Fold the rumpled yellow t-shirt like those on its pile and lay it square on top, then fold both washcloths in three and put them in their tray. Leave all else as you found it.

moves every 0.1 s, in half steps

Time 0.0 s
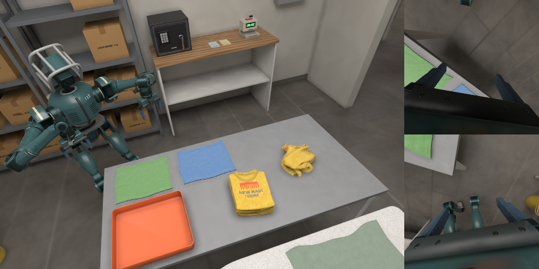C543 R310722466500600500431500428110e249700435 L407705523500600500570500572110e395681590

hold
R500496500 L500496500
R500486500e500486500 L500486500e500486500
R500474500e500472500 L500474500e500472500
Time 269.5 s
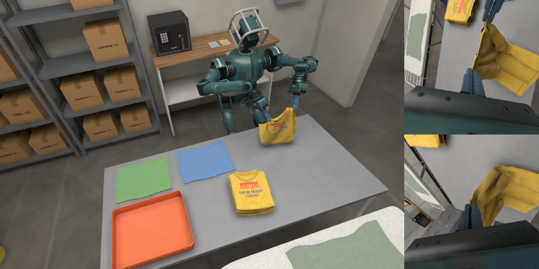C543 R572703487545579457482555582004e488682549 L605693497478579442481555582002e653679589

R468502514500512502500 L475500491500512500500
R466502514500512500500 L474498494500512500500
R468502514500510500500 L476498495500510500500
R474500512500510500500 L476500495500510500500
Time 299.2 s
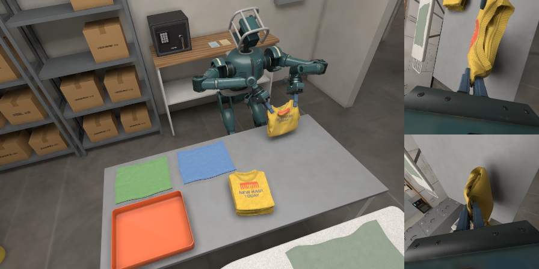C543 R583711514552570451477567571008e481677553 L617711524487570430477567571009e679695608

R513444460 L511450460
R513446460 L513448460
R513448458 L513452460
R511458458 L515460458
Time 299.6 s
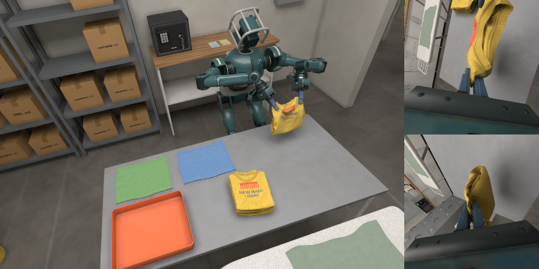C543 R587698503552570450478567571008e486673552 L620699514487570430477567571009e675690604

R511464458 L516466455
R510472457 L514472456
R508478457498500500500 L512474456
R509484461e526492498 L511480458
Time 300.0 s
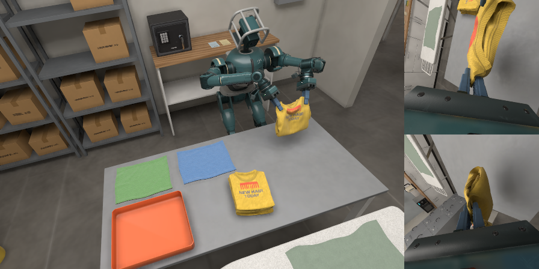C543 R589692494552570450478567571008e493672551 L623693504487570430477567571009e670687599

R509488461 L512484464
R508488465 L512488471
R508492473 L509492475
R505494485 L505498487
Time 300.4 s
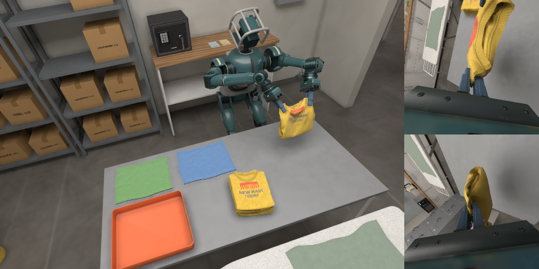C543 R591690488552570450478567571008e499671550 L625691498487570430477567571009e666685596

hold
hold
L500500500
hold
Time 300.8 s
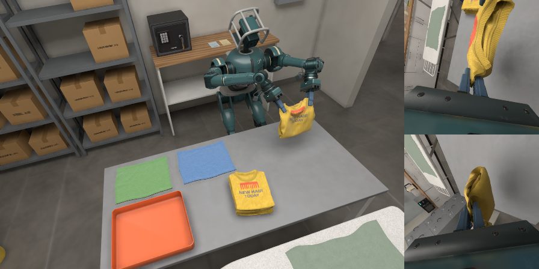C543 R591690487552569450478567571008e499671550 L625691498487570430477567571009e666685596

hold
hold
hold
hold
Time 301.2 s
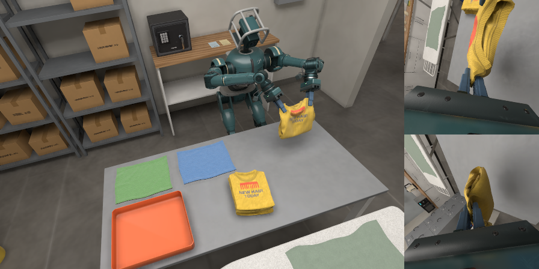C543 R591690487552569450478567571008e499671550 L625691498487570430477567571009e666685596

hold
hold
hold
hold
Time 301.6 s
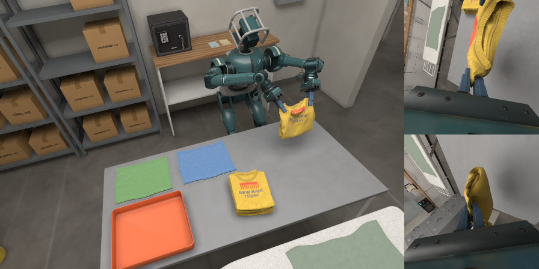C543 R591690487552569450478567571008e499671550 L625691498487570430477567571009e666685596

hold
hold
hold
hold
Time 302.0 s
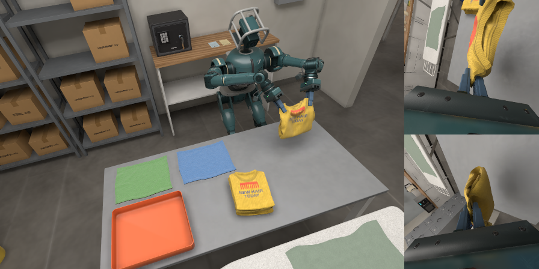C543 R591690487552569450478567571008e499671550 L625691498487570430477567571009e666685596

hold
hold
hold
B504497499
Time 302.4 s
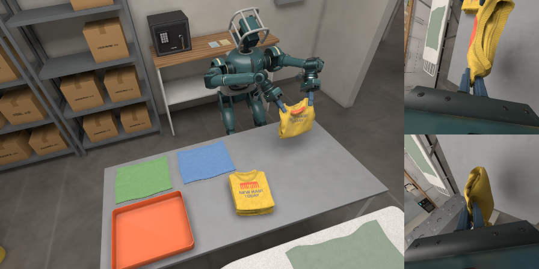C543 R591690487552569450478567571008e499671550 L625691498487570430477567571009e666685596

B511493496
B519487492
B527481489
B534476487
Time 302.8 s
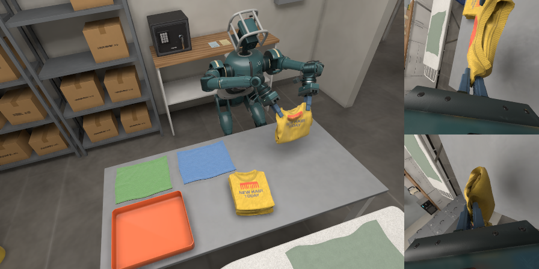C543 R583690475550569449480567571008e494671542 L618690485485570430479567571009e662685584

B539473485
B544470483
B548466481
B550464480
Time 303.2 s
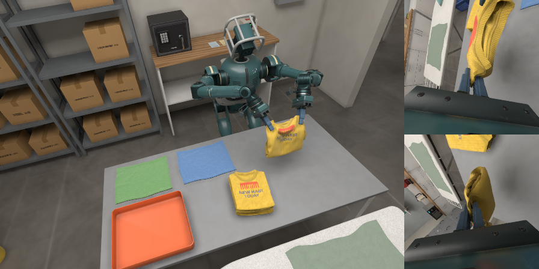C543 R565690451547569446484567572008e481671524 L600691459481570431483567572009e650685557

B551464480
B551464480
B549465481
B546468482
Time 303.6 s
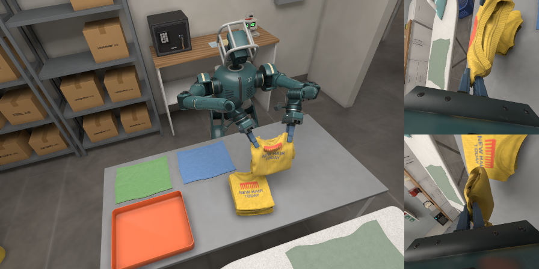C543 R543690425544569443488567573008e463671503 L579691431477570432487567573009e635685525

L500498502500502500500 B542470483
B537474485
B531478488
B524483490
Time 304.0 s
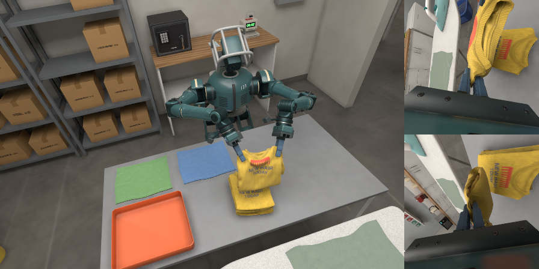C543 R527690408542569441491567574008e450671488 L563691412474570434491567574009e622685502

B517489493
B509494497
hold
hold
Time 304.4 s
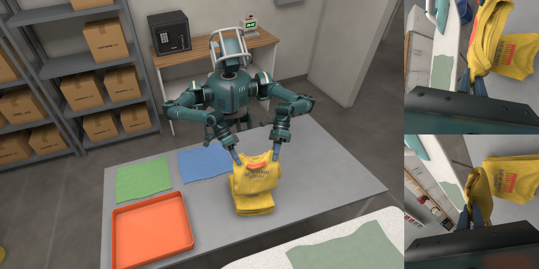C543 R524690404541569441492567574008e446671483 L560691408473570434492567574009e618685496

hold
hold
hold
hold
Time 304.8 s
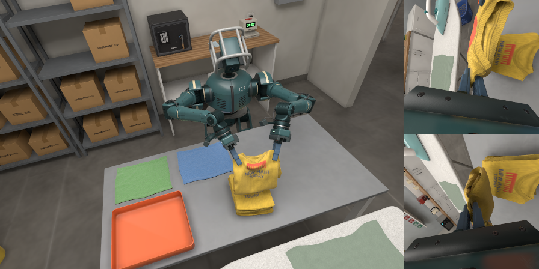C543 R524690404541569441492567574008e446671484 L560691408473570434492567574009e619685496

hold
hold
hold
hold
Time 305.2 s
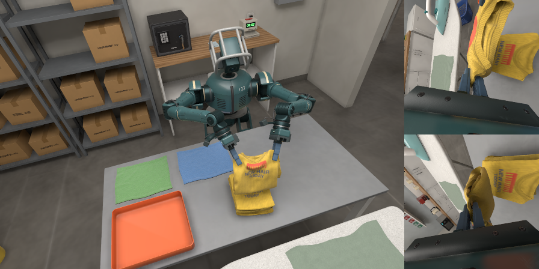C543 R524690404541569441492567574008e446671484 L560691408473570434492567574009e619685496

hold
R497506497 L497508497
R496514493498500500500 L496514493498500499500
R495522489496502499500 L495520489496502499500
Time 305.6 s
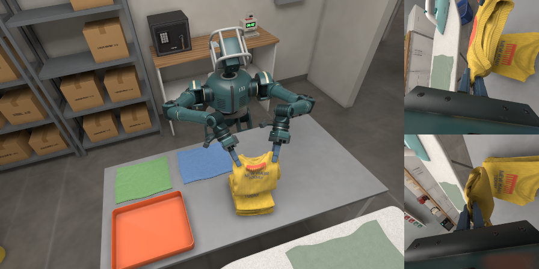C543 R524692403541569440492568573008e446672483 L559693407473569433492568573009e618686496

R496526491496502499500 L493520489494502499500
R494528491496500499500 L494524491494502499500
R494530491494500499500 L494528491494502499500
R495532495494502499500 L496532491494502499500
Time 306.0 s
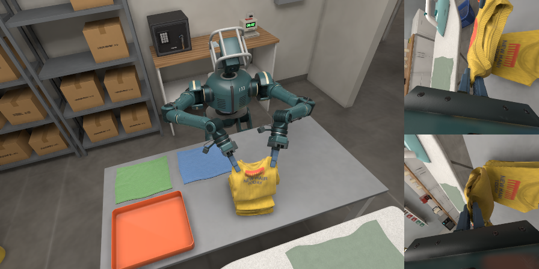C543 R523699401541566437493571570008e443675483 L558699405472566431493571570009e619689496

R495532497494502499500 L499534494492500500500
R498534499492502500500 L498536499492500500500
R499538502492502500500 L497540503491502498500
R498538509489500498500 L498540509489500498500
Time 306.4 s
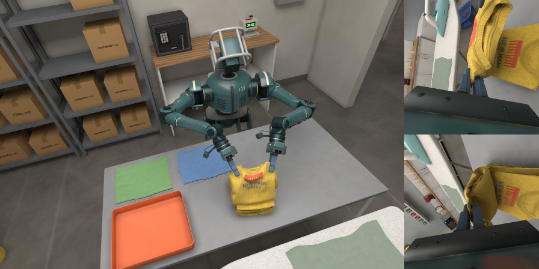C543 R522706401540562433494575566008e440679483 L557707405473562426494575566009e621695497

R497538515489500498500 L499540515489500498500
R500538518490500500500 L498542519489500498500
R501538520490500500500 L499542521489500498500
R499542523491500498500 L499540521492500500500
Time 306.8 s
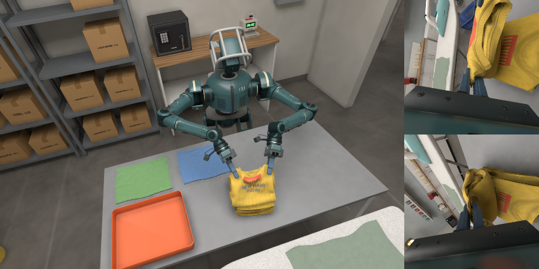C543 R522715406541556428494580559008e436683484 L557716409473556422495580559009e626701500

R497538523491500498500 L496538519492500500500
R498536525492500500500 L497534521491500498500
R498534525492500500500e485518506 L500532527491500498500
R497532523494500499500 L500530525494500499500
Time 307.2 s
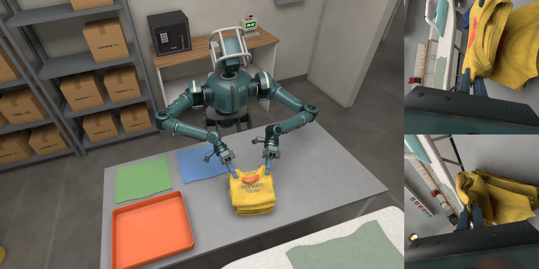C543 R521723411541551425495584554008e432688486 L557724414474551418495584554009e630707503

R498532519494500499500 L501530520494500499500
R497532515494500499500 L499530515494500499500
R496530511 L499528513
R498524511498500499500 L498524511498500500500
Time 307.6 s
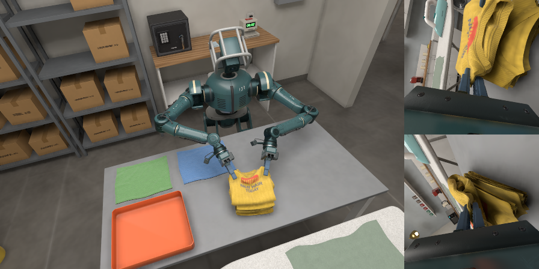C543 R521730414542549423495586551008e429694487 L556730418474549417495586551009e632712506

R500522510498500499500 L500522508496500499500
R500522508498500500500 L500520508
R499518506498500500500 L497516507
L499512504
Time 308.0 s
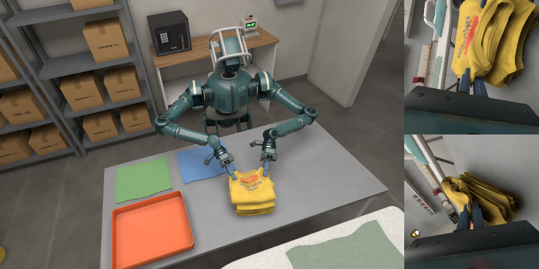C543 R521734416542547423495586550008e429697487 L556733419474547416495587550009e632715508

R500504500
hold
hold
R500500500
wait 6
R499496496 L501498496
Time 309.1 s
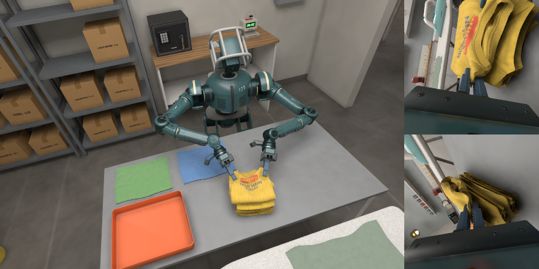C543 R521734416542547423495586550008e429698487 L556734419474547416495587550009e633715508

R500490492498502500500 L503494493500502500500
R500488490 L503490493
R500488492 L504490493
R501492494 L503494495
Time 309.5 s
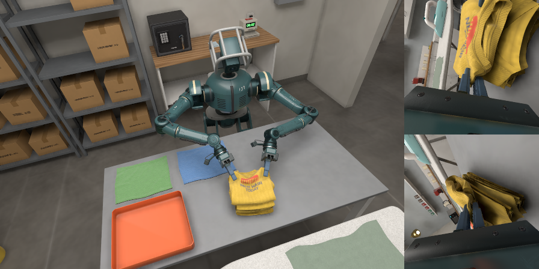C543 R521731414541547422495587549008e429697487 L557732418473547416496587550009e633714507

L500498498
hold
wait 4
L502500501
hold
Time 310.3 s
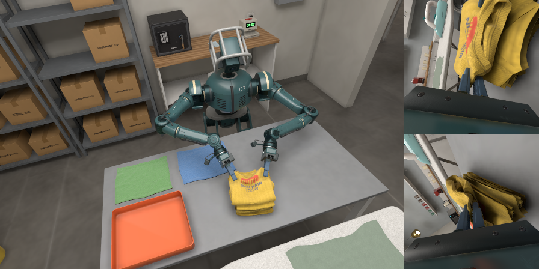C543 R521731414541547422495587550008e429697487 L557732418473547416496587550009e633714507

hold
hold
R500500502500500500523 L498500499500500500522
L498498499
R500498502 L496498501500500498500
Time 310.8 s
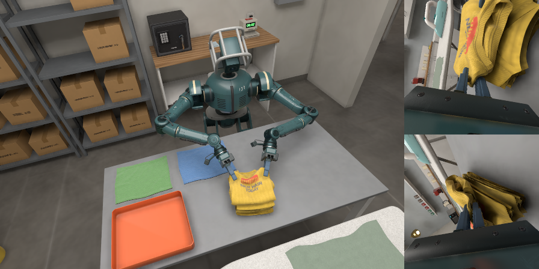C543 R521731415541547422495587550008e429697487 L556732418473547416495587550016e633714507

R503496505 L497498503
R502498510 L496498509
R500500516 L499498515
R495498524e489496505 L501500522
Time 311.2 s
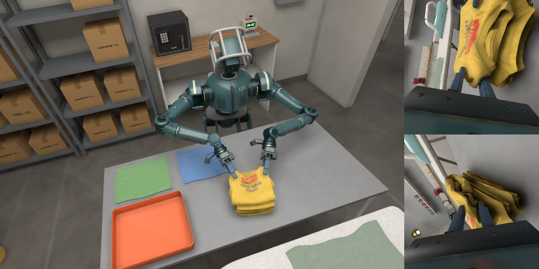C543 R521731416541547422495587549031e429697487 L556731419473547416496587550031e633714508

R494498528e484492510 L501500531
R491498531 L502498536
R491500533 L502498536
R491498533 L502496534502498500500
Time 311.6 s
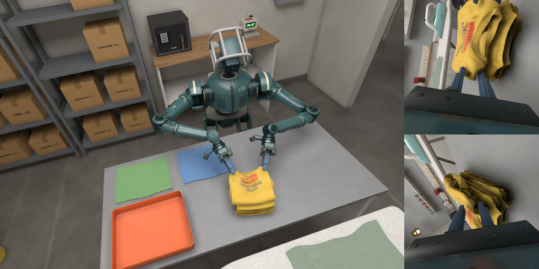C543 R519730424541547422495587549031e425696489 L556731427473547416496587550031e636714511

R491498531 L501496533
R491496531502500501500 L505496530502500500500e515488511
R489496531 L507496529
R489494531502500500500 L505492532502500501500
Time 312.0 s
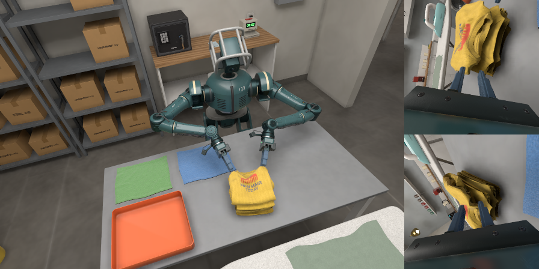C543 R517730430541548422495586550031e422696492 L557730434474548416496586551031e639713513

R488492529504500499500 L506494534504500501500
R489490531 L508492533
R488490529502500501500 L507490531502500500500
R494494518 L505494519
